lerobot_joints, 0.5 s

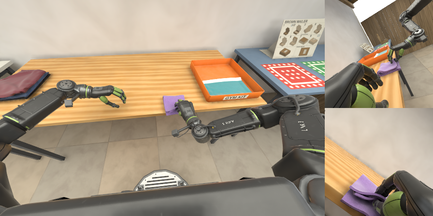R joints 75 47 -123 124 -31 -75 118, 476 -127 31, 65 15 -75, 74 12 66, 1, tips 15 42 123, 20 59 126, 4 58 125, -12 53 121, -27 55 109. L joints 61 55 -68 81 142 -63 -71, 485 182 92, -9 -53 -84, -25 83 -50, 31, tips 15 -24 124, 21 -70 125, 4 -70 125, -13 -70 122, -28 -73 109. Torso joints 365. Base. Head -5 52. Camera 97 -6 527, 61 -6 -79, -9 -100 0
{"right_j1.pos": 74.9, "right_j2.pos": 46.5, "right_j3.pos": -122.6, "right_j4.pos": 124.4, "right_j5.pos": -31.5, "right_j6.pos": -75.4, "right_j7.pos": 117.6, "right_grip.pos": 1, "right_thumb_x.pos": 15.4, "right_thumb_y.pos": 42.1, "right_thumb_z.pos": 122.7, "right_index_x.pos": 20.3, "right_index_y.pos": 58.9, "right_index_z.pos": 125.7, "right_middle_x.pos": 3.7, "right_middle_y.pos": 58.1, "right_middle_z.pos": 125.1, "right_ring_x.pos": -12.4, "right_ring_y.pos": 52.7, "right_ring_z.pos": 121.4, "right_little_x.pos": -27.1, "right_little_y.pos": 54.9, "right_little_z.pos": 109.0, "left_j1.pos": 60.6, "left_j2.pos": 55.3, "left_j3.pos": -67.6, "left_j4.pos": 80.8, "left_j5.pos": 142.2, "left_j6.pos": -62.6, "left_j7.pos": -71.2, "left_grip.pos": 32, "left_thumb_x.pos": 15.0, "left_thumb_y.pos": -24.0, "left_thumb_z.pos": 124.3, "left_index_x.pos": 20.9, "left_index_y.pos": -69.6, "left_index_z.pos": 125.0, "left_middle_x.pos": 4.2, "left_middle_y.pos": -70.0, "left_middle_z.pos": 125.0, "left_ring_x.pos": -12.6, "left_ring_y.pos": -70.4, "left_ring_z.pos": 121.6, "left_little_x.pos": -27.7, "left_little_y.pos": -72.6, "left_little_z.pos": 109.0, "t1.pos": 364.9, "forward.pos": 0.0, "left.pos": 0.0, "turn_left.pos": 0.0, "pan.pos": -5.1, "tilt.pos": 51.9}

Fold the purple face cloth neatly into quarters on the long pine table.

{"right_j1.pos": 74.9, "right_j2.pos": 46.1, "right_j3.pos": -121.9, "right_j4.pos": 124.4, "right_j5.pos": -30.2, "right_j6.pos": -76.2, "right_j7.pos": 117.1, "right_grip.pos": 5, "right_thumb_x.pos": 15.5, "right_thumb_y.pos": 35.1, "right_thumb_z.pos": 123.9, "right_index_x.pos": 20.8, "right_index_y.pos": 59.2, "right_index_z.pos": 124.8, "right_middle_x.pos": 3.7, "right_middle_y.pos": 59.3, "right_middle_z.pos": 125.3, "right_ring_x.pos": -12.4, "right_ring_y.pos": 59.8, "right_ring_z.pos": 121.4, "right_little_x.pos": -27.1, "right_little_y.pos": 62.0, "right_little_z.pos": 109.0, "left_j1.pos": 60.6, "left_j2.pos": 55.3, "left_j3.pos": -67.6, "left_j4.pos": 80.8, "left_j5.pos": 142.2, "left_j6.pos": -62.6, "left_j7.pos": -71.2, "left_grip.pos": 32, "left_thumb_x.pos": 15.1, "left_thumb_y.pos": -23.7, "left_thumb_z.pos": 124.4, "left_index_x.pos": 20.9, "left_index_y.pos": -69.1, "left_index_z.pos": 125.1, "left_middle_x.pos": 4.1, "left_middle_y.pos": -70.5, "left_middle_z.pos": 125.0, "left_ring_x.pos": -12.7, "left_ring_y.pos": -71.0, "left_ring_z.pos": 121.7, "left_little_x.pos": -27.6, "left_little_y.pos": -73.1, "left_little_z.pos": 109.0, "t1.pos": 364.9, "forward.pos": -0.1, "left.pos": 0.0, "turn_left.pos": 0.0, "pan.pos": -5.1, "tilt.pos": 51.9}
